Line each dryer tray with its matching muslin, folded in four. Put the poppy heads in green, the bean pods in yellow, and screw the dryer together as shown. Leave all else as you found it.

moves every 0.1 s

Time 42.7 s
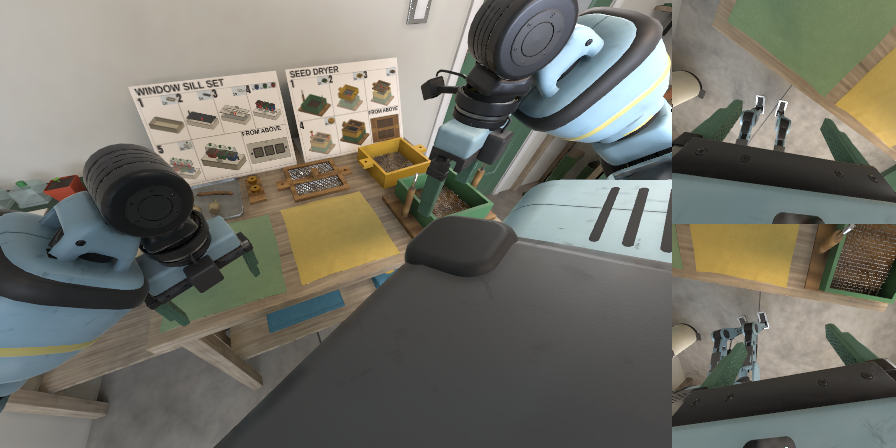C548 R546568326500600500573500569110e615548322 L454593294500600500573500569110e411568237 E457548

hold
R500496500 L500496500
R500488500e500490500 L500487500e501488499
R500480500501500501500e501482499 L500479500501500501500e503479497
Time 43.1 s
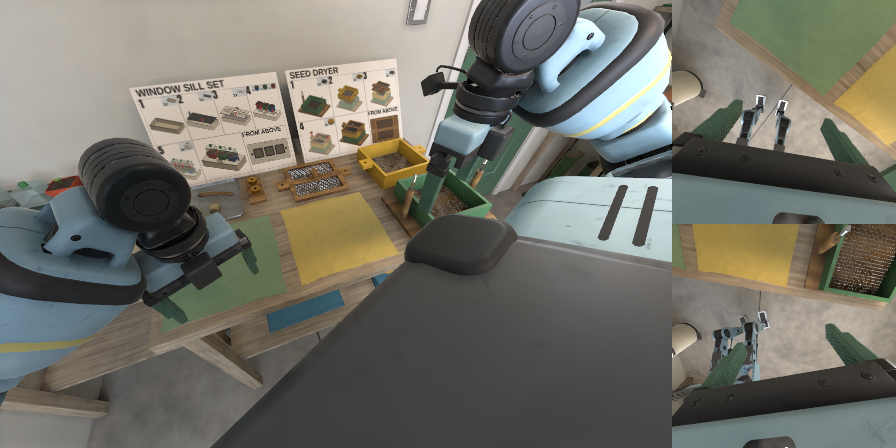C548 R545567327500600500573500569110e614549323 L453591294500600500573500569110e410569238 E457548

R500477500e502478498 L500476501e505475496
R500482499e501479498 L500483500e506480495
R500490500499500499500e500486499 L500490500499500499500e505488495
L500500499
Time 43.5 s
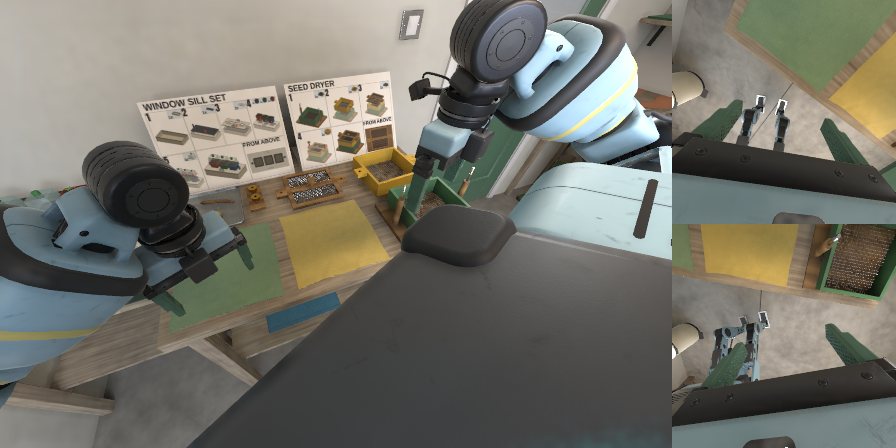C548 R542570330500600500573500569110e611550326 L450594298500600500573500569110e409570240 E457548

R500501501
hold
R500499500
hold
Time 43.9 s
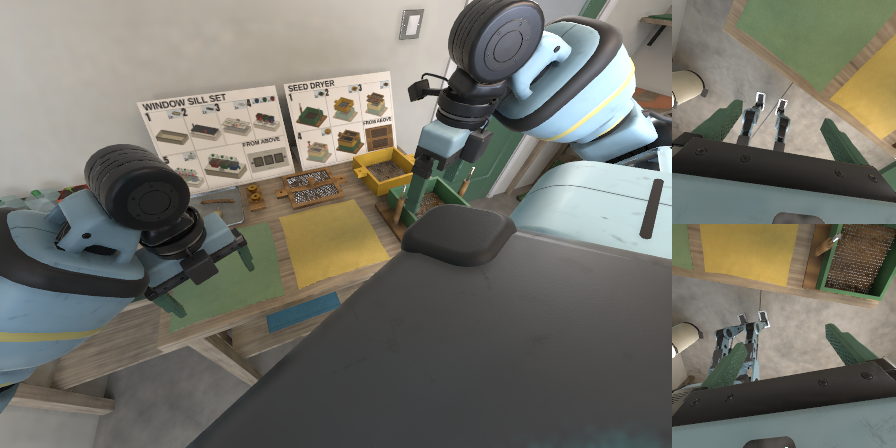C548 R542570330500600500573500569110e611550326 L450595297500600500573500569110e410570239 E457548

B502501498
B509505490
B521511477
B533517463
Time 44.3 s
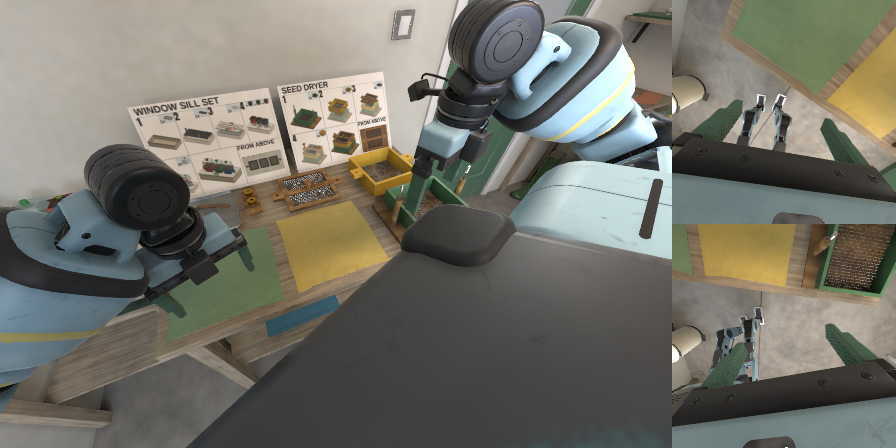C548 R542570331499600500573500569110e610550327 L450594297499600500573500569110e410570237 E457548

B543521452
B551524444
B555526440
B556527439
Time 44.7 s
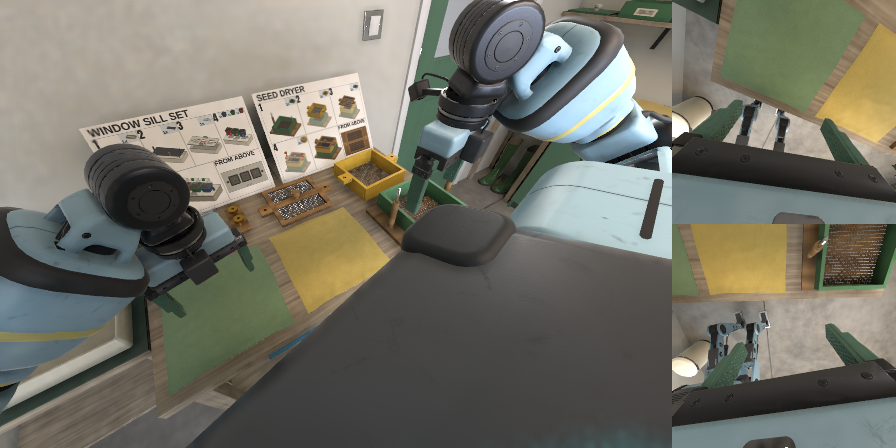C548 R542570330500600500573500569110e612550327 L450595297500600500573500569110e412570236 E457548

B554526441
B548523447
B540519456
B530514467
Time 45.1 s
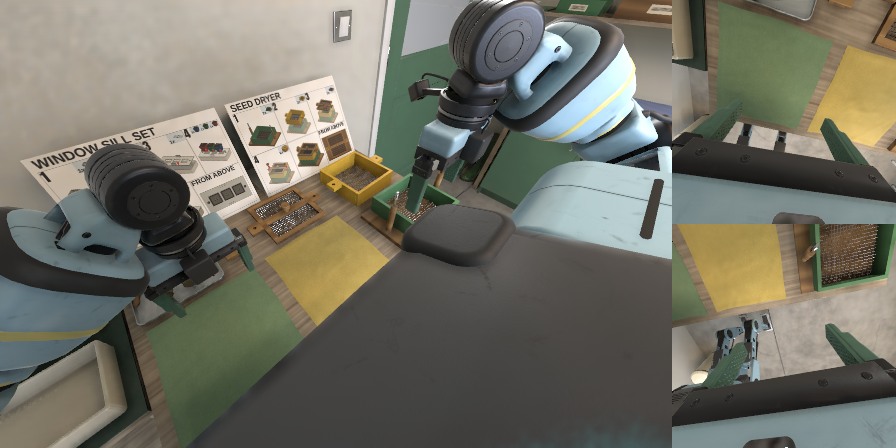C548 R542570330500600500573500569110e612550326 L450595297500600500573500569110e412570237 E457548

B517508480
hold
L503499499
hold
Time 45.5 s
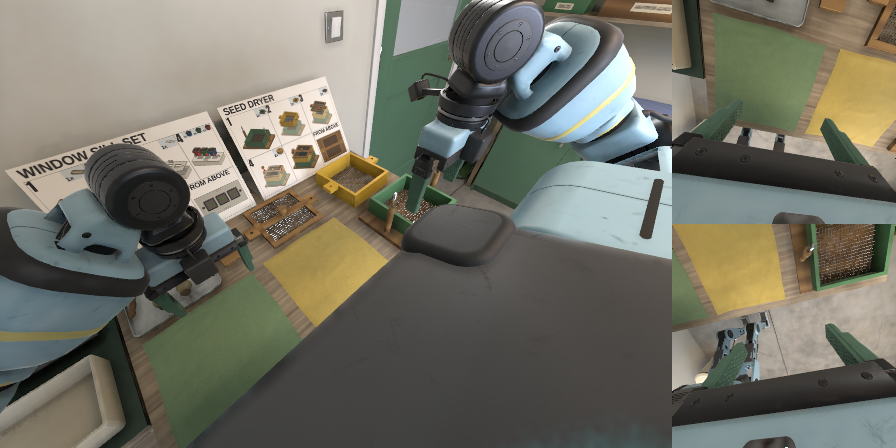C548 R542570331500600500573500569110e611550326 L450595298500600500573500569110e409570239 E457548

hold
hold
hold
hold
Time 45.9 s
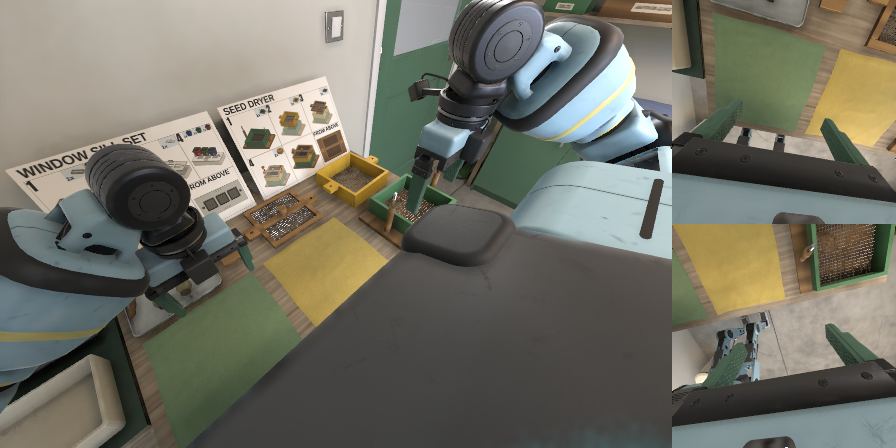C548 R542570330500600500573500569110e611550326 L450595297500600500573500569110e410570239 E457548

hold
E512502
E538506
E572510
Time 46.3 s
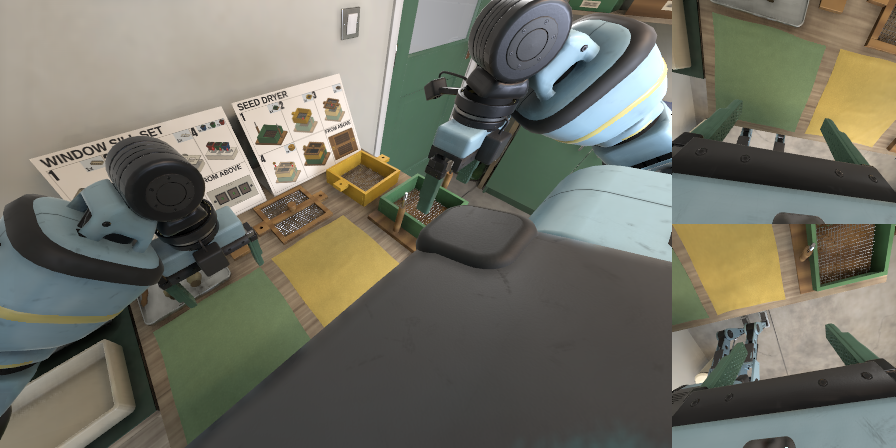C549 R551570327500600500578500562110e619550316 L456594302500600500578500562110e411570247 E462548

E603515
E620517
E620517
E602515
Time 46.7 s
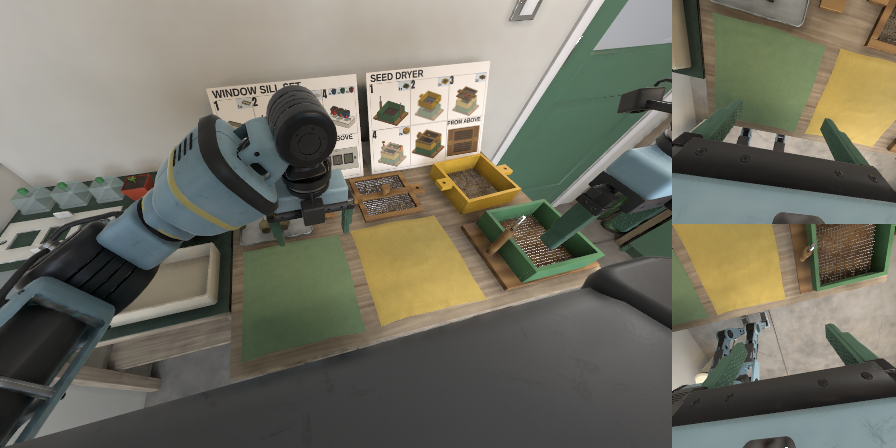C553 R590568293500600500598500518110e645548251 L495593315500600500598500518110e429568288 E490552

E569510
hold
hold
hold
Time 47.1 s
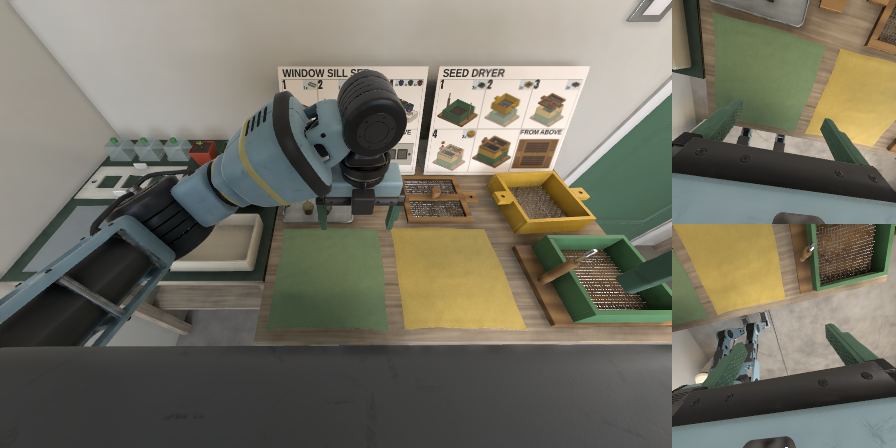C554 R600568276500600500600500500110e647548225 L510593315500600500600500500110e441568300 E500554

hold
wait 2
R489507501500493500460 L495503496500506500460e491497501
R476514502500486500460 L488506491500513500460e480493503
R464521502500480500460 L481510486500519500460e471489503
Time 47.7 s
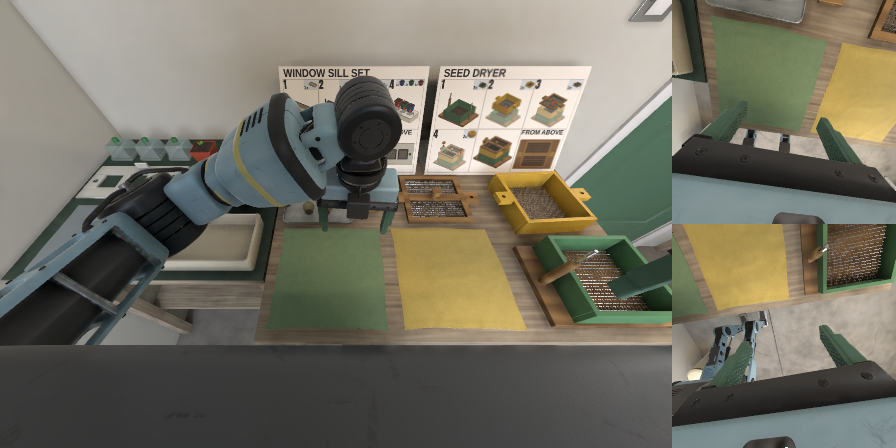C554 R595571276500600500599500510087e647544226 L508594313500600500600500491090e437566301 E500554

R465520503500480500460 L478512484500522500460e469488501
R480511502500487500460 L485507489500515500460e479491500
R494503501500496501472 L495503495499506500469e493497500
R500501500
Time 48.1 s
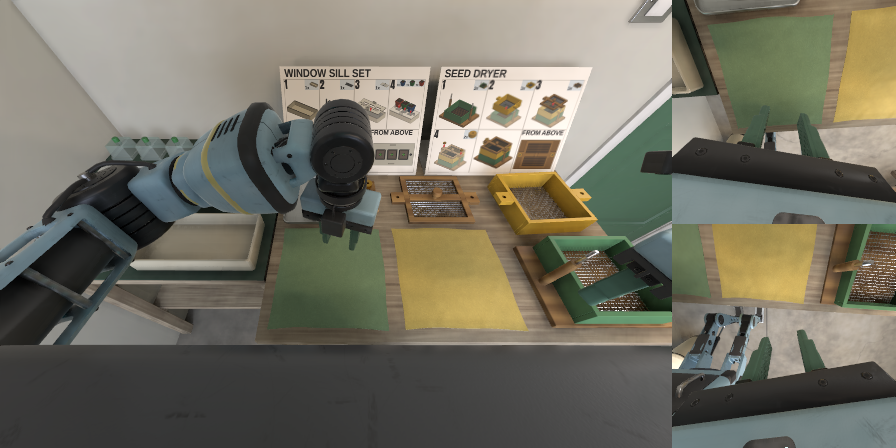C554 R586576277500600500596500529030e646533230 L502597308500600500595500469032e428563301 E500554

hold
hold
hold
R498502501500498500500 L498503499500502500500
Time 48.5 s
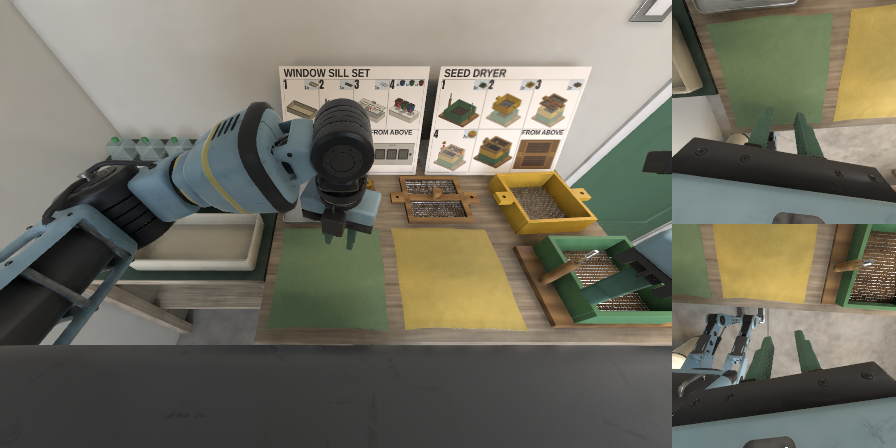C554 R586576277500600500596500529030e646534230 L502597308500600500595500469030e428563301 E500554

R498503501 L496507497500505500500
L495508496500506500500
R499500500
L499501499
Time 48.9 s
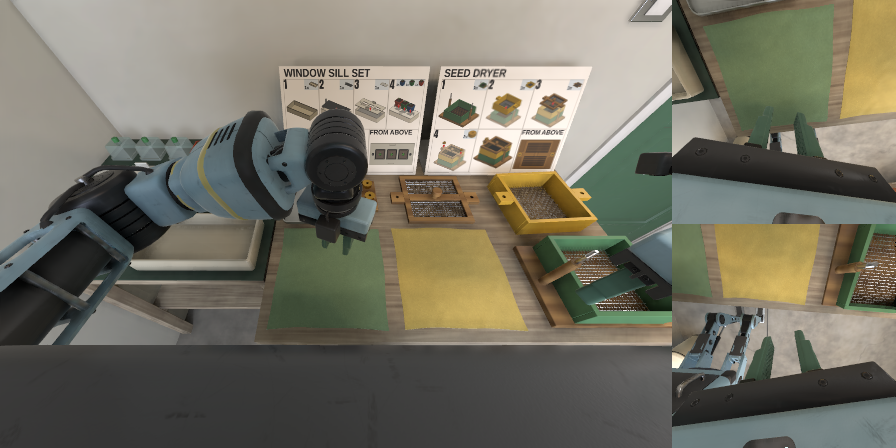C554 R585577277500600500595500530030e646533230 L501600307500600500593500463030e426564300 E500554

hold
hold
R500500500500500500470 L495504497500506500470e492494500
L490508494500511500500e486490500
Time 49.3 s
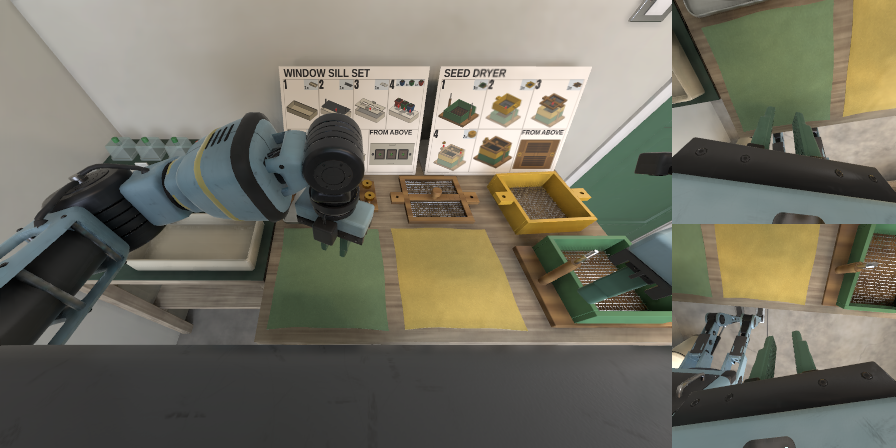C554 R585577277500600500595500530016e646533230 L499601306500600500591500458019e425564301 E500554

L491505495500509500500e489492500
L497502498
hold
hold
